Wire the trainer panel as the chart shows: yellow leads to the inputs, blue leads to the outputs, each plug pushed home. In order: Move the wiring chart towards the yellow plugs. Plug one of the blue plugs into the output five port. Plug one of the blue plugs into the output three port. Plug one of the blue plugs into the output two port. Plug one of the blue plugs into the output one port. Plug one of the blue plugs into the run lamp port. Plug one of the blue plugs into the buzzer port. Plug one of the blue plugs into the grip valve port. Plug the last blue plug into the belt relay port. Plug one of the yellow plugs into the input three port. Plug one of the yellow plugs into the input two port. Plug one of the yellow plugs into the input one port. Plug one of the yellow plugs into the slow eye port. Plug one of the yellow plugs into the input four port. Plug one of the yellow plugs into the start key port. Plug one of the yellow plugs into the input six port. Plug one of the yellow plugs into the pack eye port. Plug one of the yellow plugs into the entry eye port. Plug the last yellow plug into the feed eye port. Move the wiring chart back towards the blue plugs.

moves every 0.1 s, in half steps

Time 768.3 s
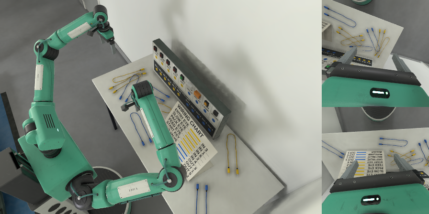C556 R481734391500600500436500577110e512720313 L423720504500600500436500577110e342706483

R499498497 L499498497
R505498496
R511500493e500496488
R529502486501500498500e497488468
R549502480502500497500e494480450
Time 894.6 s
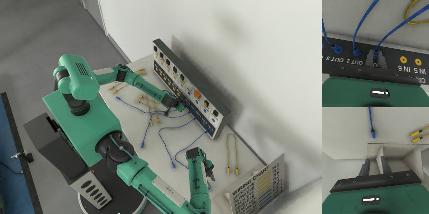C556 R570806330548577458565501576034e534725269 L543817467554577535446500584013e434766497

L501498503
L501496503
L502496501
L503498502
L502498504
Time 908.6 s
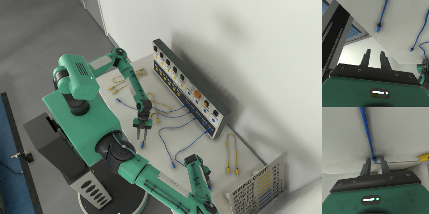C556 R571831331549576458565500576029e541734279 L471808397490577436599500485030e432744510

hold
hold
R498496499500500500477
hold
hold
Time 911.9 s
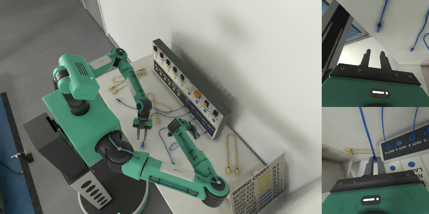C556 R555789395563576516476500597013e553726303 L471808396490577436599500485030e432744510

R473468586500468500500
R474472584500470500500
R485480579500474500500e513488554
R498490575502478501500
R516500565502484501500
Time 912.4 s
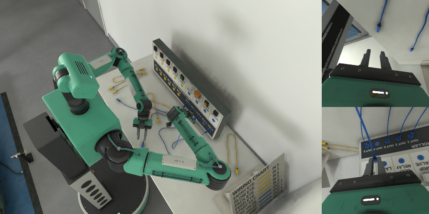C556 R551783419556577532451500587013e556724317 L471807397490577436599500485030e432743510

R527510553500488500500
R534512541
R534512529e502504520
R525508517
R513502510
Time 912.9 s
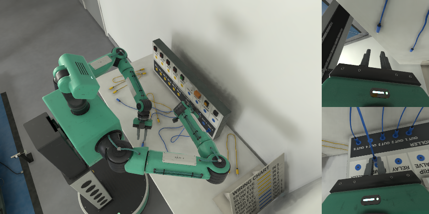C556 R559786429554577535446500584013e557725323 L471808397490577436599500485030e432744510

R504498505
hold
hold
hold
hold
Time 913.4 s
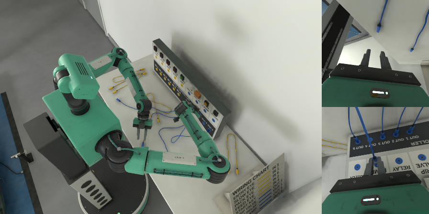C556 R560786429554577535446500584013e557725323 L471808397490577436599500485030e432743510

hold
hold
hold
hold
R501498503
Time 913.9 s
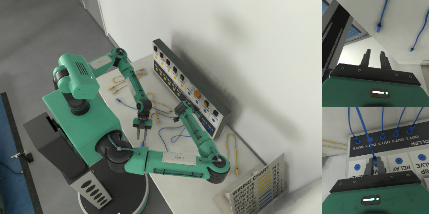C556 R560786429554577535446500584013e557725323 L471808397490577436599500485030e432743510

R503498506
R505498507
R505498507
R504498505
R504498505
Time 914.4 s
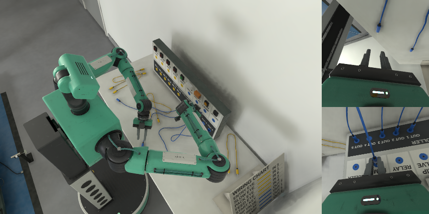C556 R562787431554577535446500584013e557725324 L471808397490577436599500485030e432743510

R506496506
R506496506
R506498506
R504498505
R502498504
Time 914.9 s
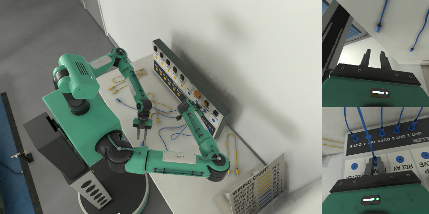C556 R564786432554577535446500584013e557726325 L471808397490577436599500485030e432743510

hold
R501498503
Re501494505
R502498501
R502496501
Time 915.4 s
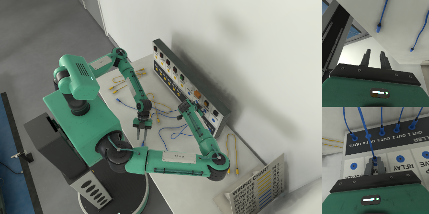C556 R565787433554577535446500584013e557725326 L471808397490576436599500485030e432744510

R503496502
R501498503
R501498503
R502498504
R502498504
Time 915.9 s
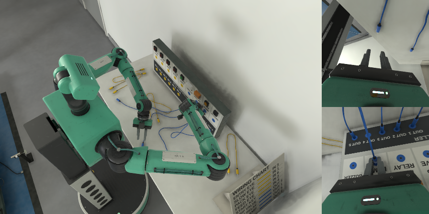C556 R566786434554577535446500584013e557725326 L471807397490577436599500485030e432744510

R502498504
R504498505
R504498505501500498500
R504498505
R506498506
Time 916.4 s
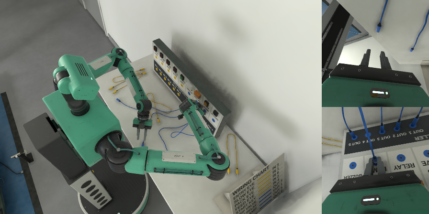C556 R566786434554577534446500584013e557725326 L471807396490577436599500485030e432744510

R508498507
R509498505
R510498506
hold
R509498508
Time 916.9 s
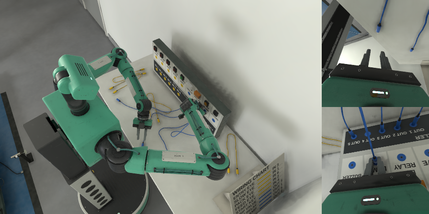C556 R567786435553577535446500584013e557725327 L471807397490577436599500485030e432744510

R508498507
R509498508
hold
R514500508
hold
